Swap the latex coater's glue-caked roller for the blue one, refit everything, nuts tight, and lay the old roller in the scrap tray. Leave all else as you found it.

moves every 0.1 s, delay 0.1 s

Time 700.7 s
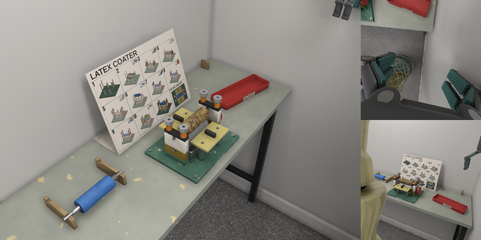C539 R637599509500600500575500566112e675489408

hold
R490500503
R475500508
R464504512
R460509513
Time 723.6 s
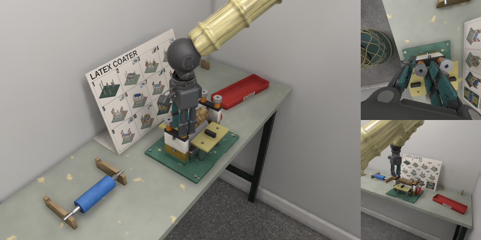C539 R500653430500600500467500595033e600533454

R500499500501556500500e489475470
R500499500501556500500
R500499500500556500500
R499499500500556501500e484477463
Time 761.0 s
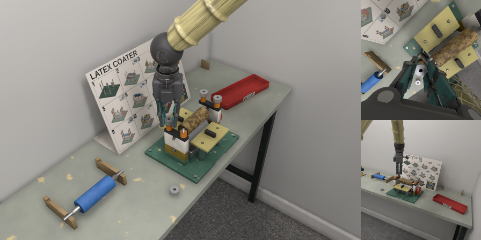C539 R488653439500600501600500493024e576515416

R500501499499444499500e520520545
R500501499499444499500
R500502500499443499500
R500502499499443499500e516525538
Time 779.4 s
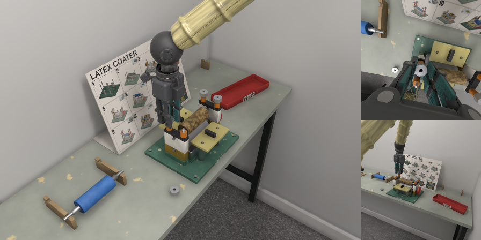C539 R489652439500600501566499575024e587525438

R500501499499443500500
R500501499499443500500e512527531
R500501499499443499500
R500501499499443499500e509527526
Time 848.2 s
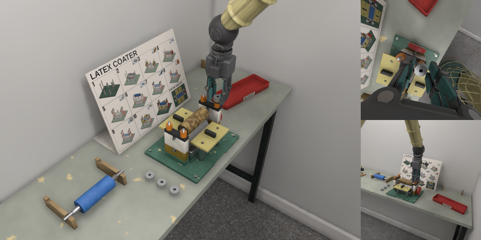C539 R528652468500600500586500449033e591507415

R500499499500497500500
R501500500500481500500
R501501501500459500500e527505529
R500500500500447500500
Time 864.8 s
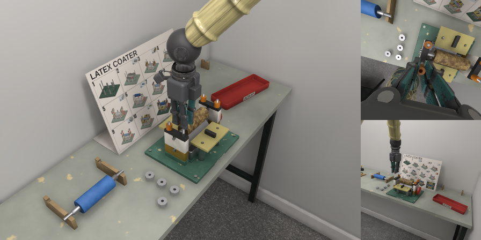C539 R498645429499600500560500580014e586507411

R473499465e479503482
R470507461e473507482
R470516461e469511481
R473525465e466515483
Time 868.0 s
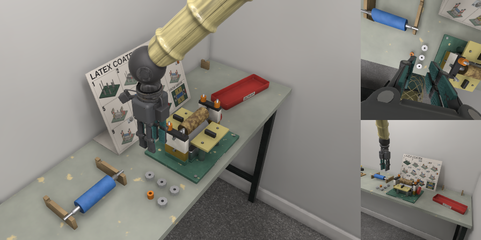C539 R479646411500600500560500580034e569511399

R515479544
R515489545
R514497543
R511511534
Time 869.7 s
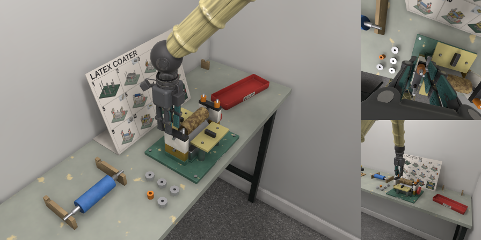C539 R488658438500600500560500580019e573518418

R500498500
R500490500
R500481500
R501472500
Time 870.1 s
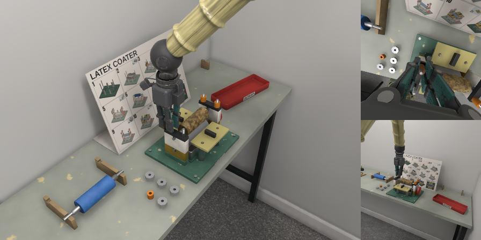C539 R488658439500600500560500580014e574517418

R499470498
R493476490
R486487480
R478496469
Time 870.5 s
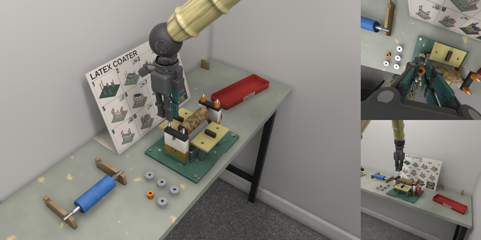C539 R487645437500600500560500580014e579513415

R473503461e478504481
R472512459e474508481
R473520462e471511481
R477530466e469515484
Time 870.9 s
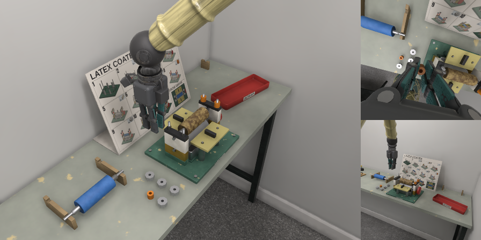C539 R477646422501600500560499580014e570514406

R480537471e469519488
R484543477e469523491
R488547483e470525494
R493550489500500501500e472527498
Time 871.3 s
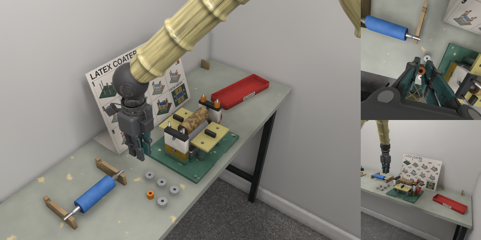C539 R469659410501600500560499580014e556522400

R496551493
R498548497
R499541499
R500529500
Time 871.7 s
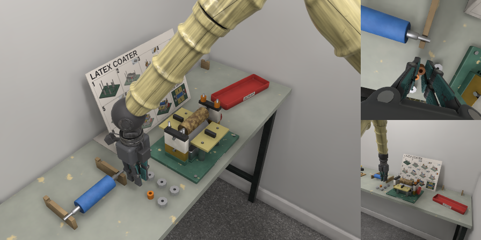C539 R465683406501600500561500580014e544534399

R500517500
R501507500
hold
hold
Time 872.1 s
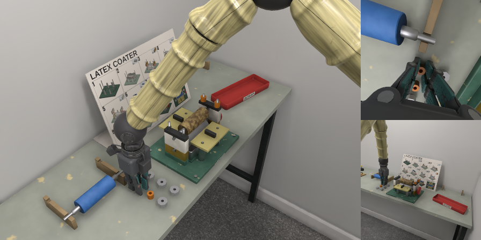C539 R465691405500600500561500580014e540539399

R501502500500500500519
hold
hold
hold
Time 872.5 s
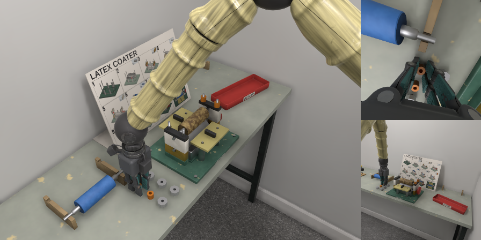C539 R465692405500600500561500580026e540540399

hold
hold
R500490501
R500473501
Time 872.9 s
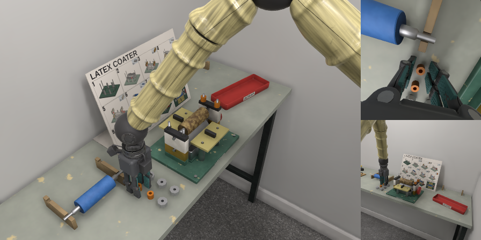C539 R466692406500600500561500580034e540540399

R502457502
R505450505
R508449510e530471506
R511451514e532473509
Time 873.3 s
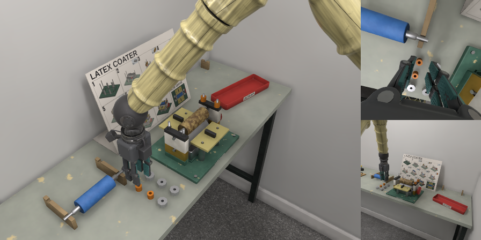C539 R466679406499600500560500580034e548530399

R515454520e532475511
R518457525e533477513
R522462530
R525468534
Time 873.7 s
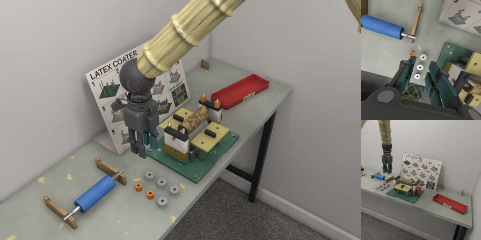C539 R472656415499600500560500580034e562518403

R527473537
R528478539
R530482540
R531486542e531495523
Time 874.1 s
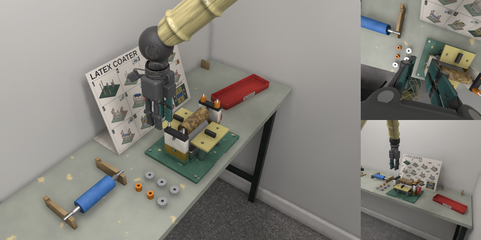C539 R484644431499600500560501580034e577512411

R531490542e530497523
R531492542e528499521
R531495543e526500520
R531496543e526502521
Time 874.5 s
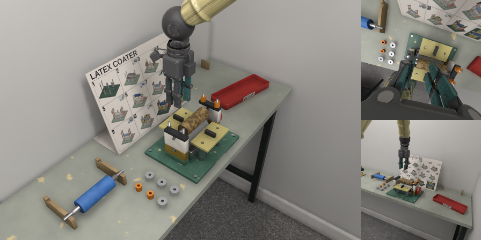C539 R497639449499600500560501580034e591510421

R531499542e525503521
R531501542e524504520
R528507538e518507518
R521516529e509509516
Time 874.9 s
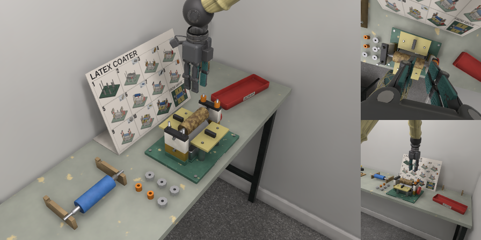C539 R509638466499600500560501580034e603511430

R512528517e497512514
R505539507e486514513
R501540501e482514510
R500530499e485511506
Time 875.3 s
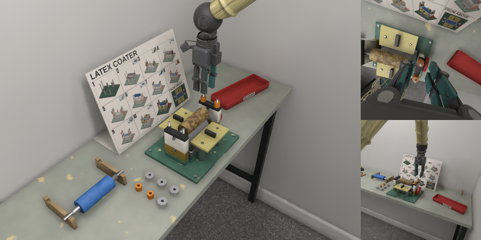C539 R517650477500600500560501580034e603517437

R500516498e491507503
R500505498
hold
R499499499
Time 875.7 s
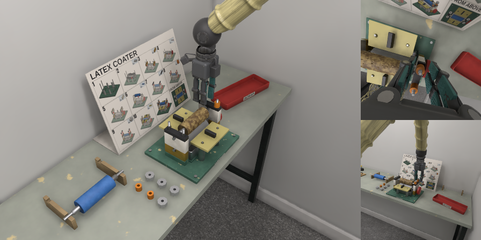C539 R517658477500600500560500580034e599520439

hold
hold
R500500499500500500466
hold
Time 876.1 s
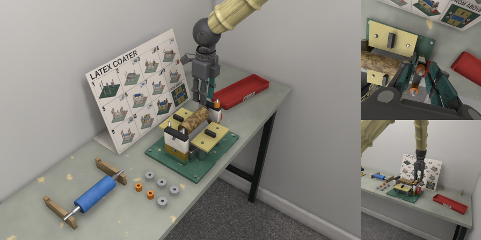C539 R517658477500600500560500580034e599520439

hold
hold
R501498500
R501489500
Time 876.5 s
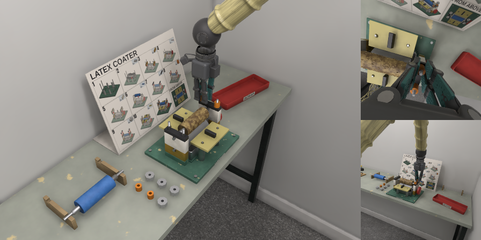C539 R517658476500600500560500580015e598520439

R500478500
R500470498
R499469495
R493477483
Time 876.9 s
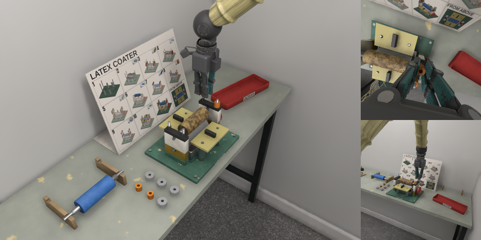C539 R517652477499600500560500580015e602516437

R487488470e494491484
R482496457e486491480
R479498450e482491477
R478499447e479491475
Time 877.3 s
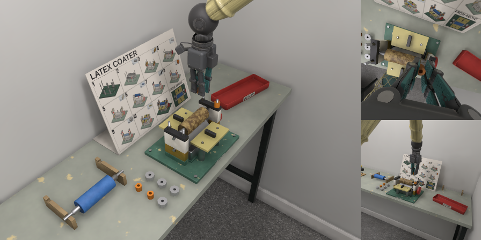C539 R513644468500600500560500580015e600512429

R478500448e479493475
R478502448e479495475
R478503448e479496475
R477504447e478497475
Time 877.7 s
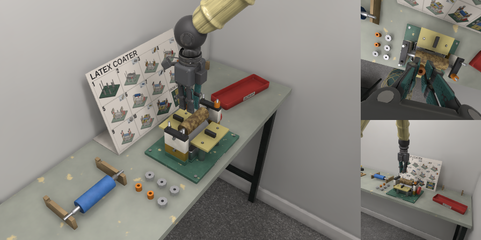C539 R504644445500600501560499580015e591508418

R478505447
R478508449
R478510450
R479512450
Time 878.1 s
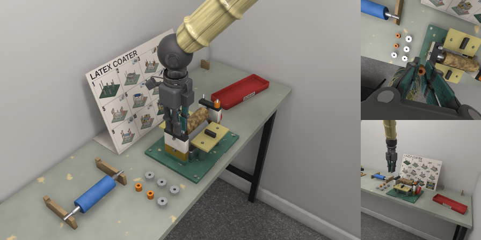C539 R493647420500600501560499580015e580507405

R479516450
R479520452e472510476
R481525455e471514478
R483532460e469517479
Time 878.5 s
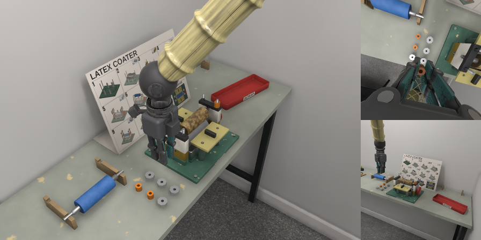C539 R484654398500600500560499580015e568510393

R485539465e466521481
R489546474e465525486
R493551484e466528492
R497551492e469530497
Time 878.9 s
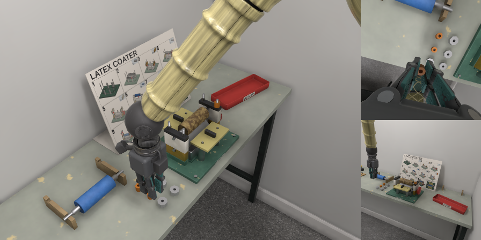C539 R478670383501600500561499580014e553519384

R499546498
R500534501
R500520501
R501508501
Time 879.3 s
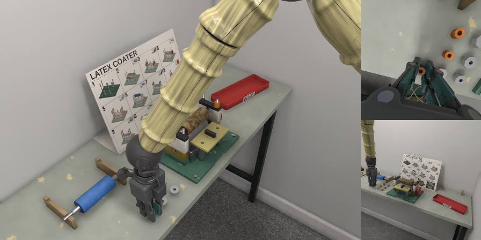C539 R477690381500600500560500580014e542531383

R501502500
R501501500
hold
R500501500500500500519
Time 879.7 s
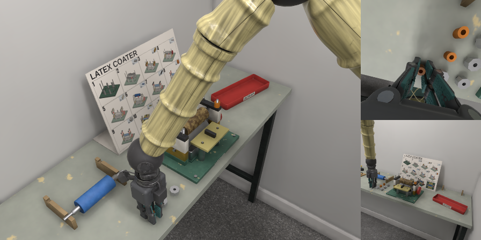C539 R477692381500600500561500580014e540532383

hold
hold
hold
R501496500
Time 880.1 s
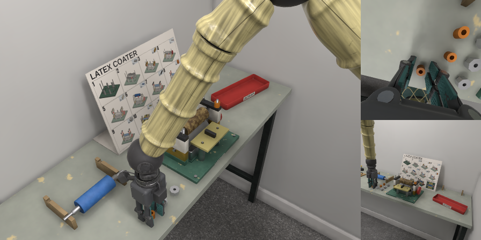C539 R477692381500600500561500580034e540532383

R501481501
R501465502
R503453504
R506449509
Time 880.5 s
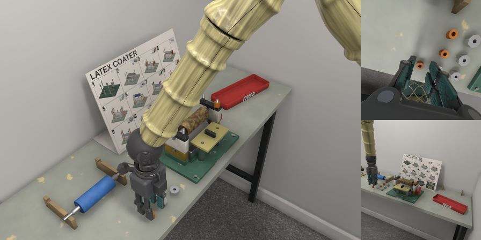C539 R477682382500600500561500580034e545527383

R508450515
R512453520e536474516
R516457526
R518461532
